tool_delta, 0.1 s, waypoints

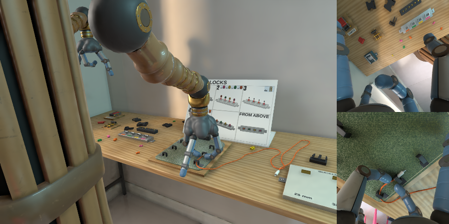R 102 403 741, 3 100 4, 82 0 -58, 17, tips 0 -18 163, 146 0 158, 0 19 162, -146 0 158. L -400 75 1119, 0 100 0, 93 0 -36, 195, tips 0 110 179, 144 0 159, 0 -110 179, 26 0 114. Base. Camera 419, -2 27 96, 100 8 0

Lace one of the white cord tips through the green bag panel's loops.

R505499488500500499501t500500500i500500499m500500500r501500500 L500501500500500500500t500500500i502500499r500500501 B500500500
